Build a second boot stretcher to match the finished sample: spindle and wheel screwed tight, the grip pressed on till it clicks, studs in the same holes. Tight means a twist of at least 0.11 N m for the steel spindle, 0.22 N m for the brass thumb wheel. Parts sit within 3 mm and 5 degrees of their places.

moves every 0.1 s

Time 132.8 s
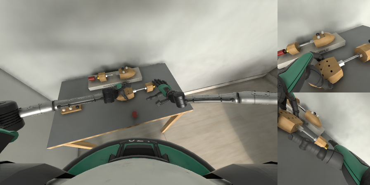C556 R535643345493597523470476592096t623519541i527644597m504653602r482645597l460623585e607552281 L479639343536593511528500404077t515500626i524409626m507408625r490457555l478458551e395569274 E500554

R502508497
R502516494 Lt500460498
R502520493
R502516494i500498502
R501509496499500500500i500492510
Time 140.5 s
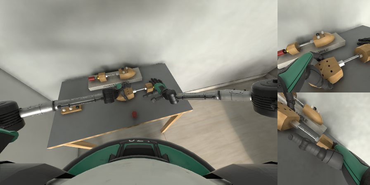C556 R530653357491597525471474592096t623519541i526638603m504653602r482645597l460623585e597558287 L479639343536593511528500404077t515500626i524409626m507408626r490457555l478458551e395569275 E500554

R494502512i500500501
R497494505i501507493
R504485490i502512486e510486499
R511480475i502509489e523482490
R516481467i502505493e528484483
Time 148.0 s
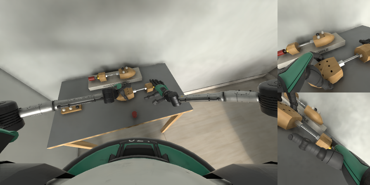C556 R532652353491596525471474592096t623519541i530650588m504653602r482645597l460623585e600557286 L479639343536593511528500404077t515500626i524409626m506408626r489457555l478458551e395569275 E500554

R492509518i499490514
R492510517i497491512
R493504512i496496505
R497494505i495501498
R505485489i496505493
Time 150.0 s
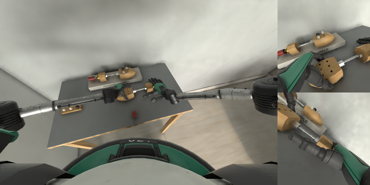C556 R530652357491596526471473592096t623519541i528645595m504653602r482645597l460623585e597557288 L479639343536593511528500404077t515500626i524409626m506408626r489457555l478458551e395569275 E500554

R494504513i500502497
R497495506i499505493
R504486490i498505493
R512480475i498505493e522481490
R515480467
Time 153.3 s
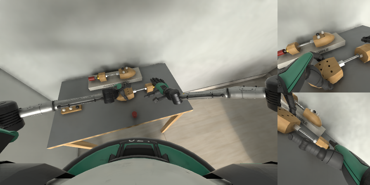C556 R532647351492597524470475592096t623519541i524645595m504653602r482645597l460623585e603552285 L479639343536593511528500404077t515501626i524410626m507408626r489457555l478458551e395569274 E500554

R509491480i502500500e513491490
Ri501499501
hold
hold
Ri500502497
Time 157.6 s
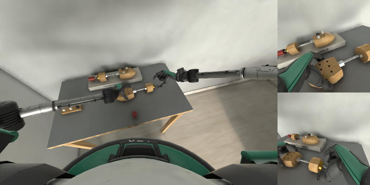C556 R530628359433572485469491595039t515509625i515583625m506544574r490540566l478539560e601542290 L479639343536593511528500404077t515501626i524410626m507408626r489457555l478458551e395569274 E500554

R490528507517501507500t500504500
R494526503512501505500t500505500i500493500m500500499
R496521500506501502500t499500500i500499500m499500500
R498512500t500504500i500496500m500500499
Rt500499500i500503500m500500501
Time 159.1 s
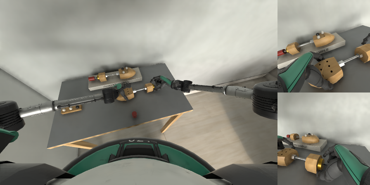C556 R527639361428570498470473592033t515514625i515579625m506544574r490540566l478539560e598559286 L479639343536593511528500404077t515501626i524410626m507408626r489457555l478458551e395569274 E500554

R502501500i500495500
R501501500500501500500t500504500i500495500
Rt500504500i500496500
R500500500t500504500i500496500
Rt500504500i500496500
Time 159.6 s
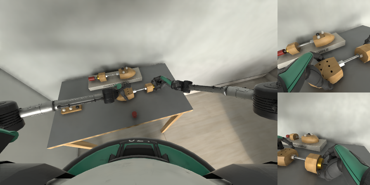C556 R527639361428570498471473592023t515519625i515573625m506543574r490540566l478539560e598560285 L479639343536593511528500404077t515501626i524410626m507408626r489457555l478458551e395569274 E500554

Rt500499500i500496500
Ri500496500
Ri500496500
Ri500496500
Rt500509499i500494499
R500500500t501521496i502483495m500500497r500500498l500500498
Rt502531491i504473490r500500497l501500497
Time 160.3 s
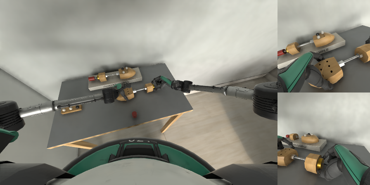C556 R527639361428570498471473592020t515521625i515568625m506543573r490540565l478539559e598560285 L479639343536593511528500404077t515501626i524410626m507408626r489457555l478458551e395569274 E500554

Rt503531490i505472488m500500497r500500497
R500500501499500500500t503532490i504470488m500500497r500500497l501501497
R498499501494499498500t501531490m500500497r500500497
R494497499489498497500t496533489m500500497l500500498 L500504500
R496497500486498496500t499534488m500500497r500500497l500500498
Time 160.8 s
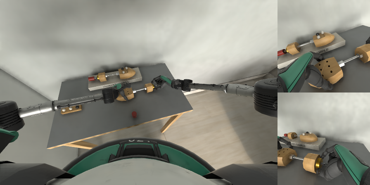C556 R528640362430571494472481594019t517520625i523565625m506544568r490540561l479540555e597557287 L478639343536593511528500404077t515501626i524410626m507409625r489457555l478458551e395569274 E500554

R496498500486498495500
R497499501486498495500t503534488m500500497r500501497l500501498
R497499501486498495500t506531490m500500497l500501498 Lt502459498i498523499
R497499501485498495500i497477490m500501498l500501498e481482517
R498499501487498495500i496479491m500501498r500501499
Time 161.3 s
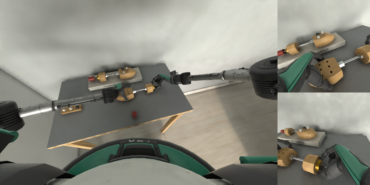C556 R527639362435572475471506595010t508526623i521559623m506544564r490541557l478541552e591547296 L479639343536593510528500404077t514501626i524410626m507408625r489457555l478458551e395569274 E500554

R500500500492499496500t510528490m500501499
Rt513529490i504479491r500501499 Lt504459498
hold
hold
Rt511529490r499502499
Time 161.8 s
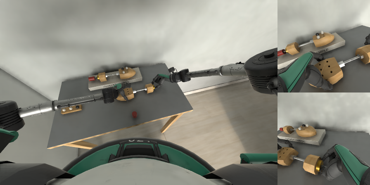C556 R527639362437572470470513595011t507526624i517559623m506545563r490542556l478541551e588544299 L479639343536593510527500404077t514501626i524410626m507408625r489457555l478458551e395569274 E500554

Lt505459498
R501500501497500499500
R501500501492500498500e490496506
R501501502487500496500
R501501503485500494500e480496510 Lt506459498i497523499
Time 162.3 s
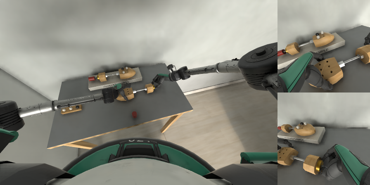C556 R527639362439570461471526592011t507525624i517559623m506545563r490543556l478542551e584543301 L479639343536593510527500404077t514501626i524410626m507408625r489457555l478458551e395569274 E500554

R501500503484500494500
R501500503484500494500e478503507
R501499503486500495500
R501498502491500497500
Rt509528490 L500504499
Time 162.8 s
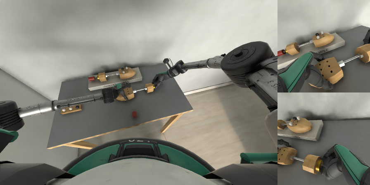C556 R527640362444564447473547584009t507527623i517559623m506545563r490543556l478542551e574545304 L479639343537592510527500404077t515501626i524410626m507409626r489457555l478458551e395568274 E500554

hold
hold
R501498500501500500500t506518495i502486495
R500498500503500501500t502504499i501497499e509498497
R500497500t500499500i500501500e509499497
Rt501498500i500501500
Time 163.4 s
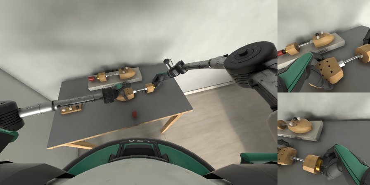C556 R527640362444565449474544586011t506527623i517562624m506545563r490543556l478542551e576545303 L479639343536593510527500404077t515501626i524410626m507409625r489457555l478458551e395568274 E500554

R500498500500500500500t501497500i500500499
Rt501497500i500500499
Rt503491500i500506500m500499503r500499502l500500502
Rt506486501i499517502m500499506r501496504l500499504
Rt509483501i499520502r500499505l500499503
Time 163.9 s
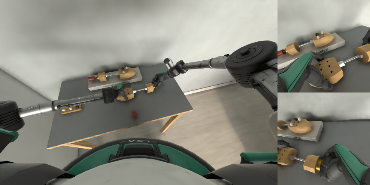C556 R527639362444565449474544586024t508518623i516570624m506544566r490542558l478541553e577544303 L479639343536593511527500404077t516501626i524410626m507409625r489457555l478458551e395569274 E500554

Rt510487500i499511501m500500506r500499503l501498505
R500500499507500503500t504498500m500500506r500501504l501500503
R500500498516500506500t500504500r500500504l500500502
R501500496522500508500l500500502
R500499496524500508500m500500501r500500502
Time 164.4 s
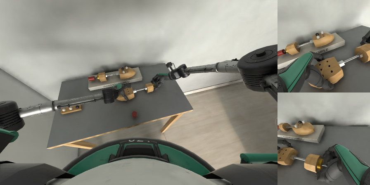C556 R527639362440570462471525592036t516511624i515582625m506544574r490541564l478540558e586545299 L479639343536593511527501404077t516501626i524410626m507409625r489457555l478458551e395569274 E500554

R500499497525500508500r500500502
R499499498525500509500r500499501
R500499497524500509500r500499501l501499501
R501500497524500509500
R502501499517501506500
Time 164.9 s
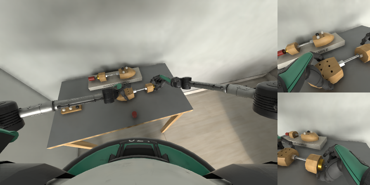C556 R527639361430571492469480593035t515512624i515582625m506543574r490540566l479539560e599561284 L479639343536593511528501404077t516501626i524410626m507409625r489457555l478458551e395569274 E500554

R502501500508501503500
hold
R499501500
hold
hold
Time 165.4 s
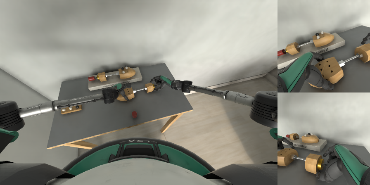C556 R527639361428570498471473592035t515512624i515581625m506543574r490540566l479539560e599565281 L479639343536593511528501404077t517501626i524410626m507409625r489457555l478458551e395569274 E500554

Rt500501500i500499500 Lt502459498m499519497
Rt500505500i500495500
hold
Rt500505500i500495500
Rt500504500i500496500
Ri500496500
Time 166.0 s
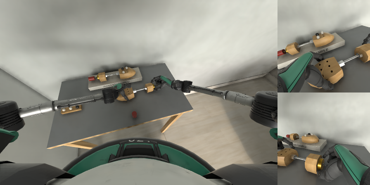C556 R527639361428570498471473592027t515517624i515575625m506543574r490540566l479539560e599565281 L479639343536593511528501404077t516501626i524410626m506409625r489457555l478458551e395569274 E500554

Rt500498500i500496500
Rt500498500i500496500 Lt501459498
Ri500496500
Ri500496500
Ri500496500
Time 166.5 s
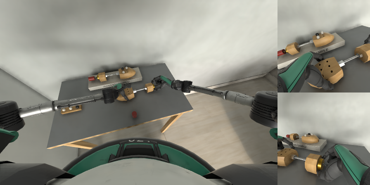C556 R527639361428570498471473592025t515516624i515569625m506543574r490540566l479539560e599565281 L479639343536593511528501404077t516501626i524410626m506409625r489457555l478458551e395569274 E500554

Ri500496500
Ri500496500
Rt500506500i500495499
Rt501517498i502486496m500500497r500500498l500501498 Lt500459498i499522499
Rt502528494i504475491r500500497l501500497
Rt503533491i505470488m500500497l501500497
Rm500500497r500500497l501500497
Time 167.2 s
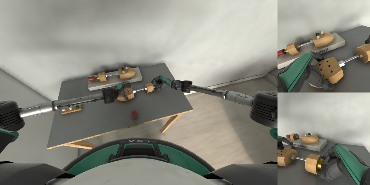C556 R527639361428570498471473592023t514517625i514568626m506544571r490540563l479539557e599565281 L479639343536593511528500404077t516501626i524410626m507409625r489457556l478458551e395569274 E500554

Rm500500497r500500497
Rm500500497l500500498
Rm500500497r500500497l500500498
hold
Rm500500497r500501497l500501498
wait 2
R500500501494500499500m500501498r500501499l500501499
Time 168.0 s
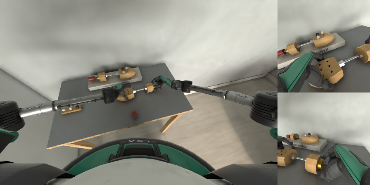C556 R527639361428570498471473592023t515517625i515568626m507544564r490541558l479540552e599565281 L479639343536593511528500404077t516501626i524410626m507409625r489457556l478458551e395569274 E500554

R499500502489500497500
R499500502486500495500t503534489i505469487r499501499l500501499
R499500502486500495500
R499501501486500495500
R499502501485499494500t505534489r500501499
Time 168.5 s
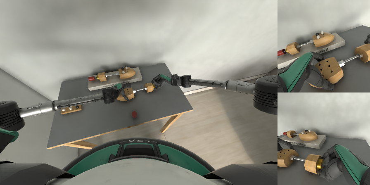C556 R527639362432571485471492595020t513519624i517565625m507545563r490542557l478541551e597555289 L479639343536593511528500404077t516501626i524410626m507409625r489457556l478458551e395569274 E500554

R499502501485499494500
R499503501486499494500
R500502500491498496500t508534489i503471488 Lt499459498
R500501499495498498500
hold
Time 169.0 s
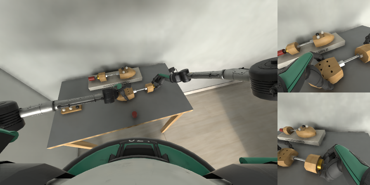C556 R527639362436571471471513595020t511519624i515564625m507545563r490542556l478541551e591548296 L479639343536593511528500404077t516501626i524410626m507409625r489457556l478458551e395569274 E500554

hold
R501502501493499497500t510535489i505472489
R501502502487500495500
R501502502484500494500
R500501502483500494500
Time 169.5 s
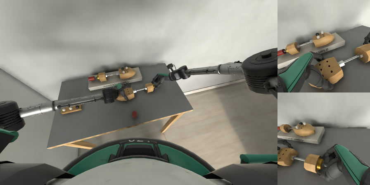C556 R527639362439570461472527592020t512519624i518564625m507545563r490542556l478541551e585545300 L479639343536593511528500404077t516501626i524410626m507409625r489457556l478458551e395569274 E500554

R500501502483499494500
R500500502484499494500e475504508
R500500501489499496500t513535489r500501500
Rt508529490i503473488
hold
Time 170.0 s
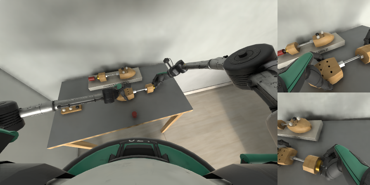C556 R527639362444564447474546585012t510525624i518559624m507545563r490543556l478541551e576546303 L479639343536593510528500404077t514501626i524410626m507409625r489457556l478458551e395569274 E500554

hold
R500500500
hold
hold
R500499499501500500500t507524493i503481492 Lt503459498i497522499
R500499499503500501500t503508499i501493498
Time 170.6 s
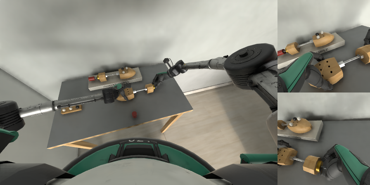C556 R527639362444565448474545585012t508524624i516558624m507545563r490543556l478541551e576546303 L479639343537593510528500404077t514501626i524410626m507409625r489457556l478458551e395569274 E500554

Rt500499500i500501500
hold
Rt500498500i500502500
Rt501497500i500502500
Rt502494500i500506500m500500502r500499501l500499501
R500500500503500501500t505489500i499515500r500500503l500499504
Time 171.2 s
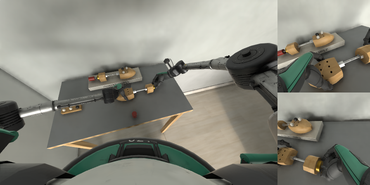C556 R527639362444565449473544586017t508522623i516563624m507545563r490543556l478541551e577545303 L479639343536593510527500404077t514501626i524410626m507409625r489457556l478458551e395569274 E500554

R500500498512500504500t508485500i499519501m500498507r500498505l500499503 Lt504458498
R499500497520500507500t509486500i499514501m500498508r500499503l501499506
R499499496523500508500t509490501m500499507r500497504
R500499497524500508500t502501501m500501505r500498504l501499504
R500499497525500509500t498506501
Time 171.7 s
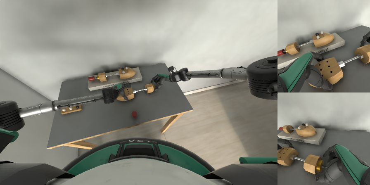C556 R527639361437572471470512595041t518506624i515581625m507543573r490540563l479539558e592549295 L479639343536593511527500404077t514501626i524410626m507409625r489457556l478458551e395569274 E500554

R500500497525500509500r500500502
R501500498524501509500t498504500r500501502
R502500499521501508500 Lt505458498
R502500500513501505500
hold
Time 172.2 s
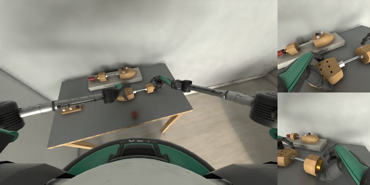C556 R527639361429570497470473592036t515511625i515581625m507544574r490540566l479539559e599566280 L479639343536593511527500404077t514501626i524410626m507409625r489457556l478458551e395569275 E500554

R500501501t500501500
hold
Rt500502500
hold
Rt500499500i500496500
Ri500495500
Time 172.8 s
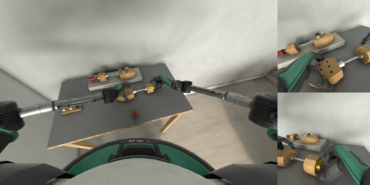C556 R527639361428569498471473592035t515511625i515579625m507544574r490540566l479539559e599566280 L479639343536593511527500404077t515501626i524410626m507409625r489457556l478458551e395569274 E500554

Ri500495500
R500500500i500495500
Ri500495500
Ri500495500
Ri500495500
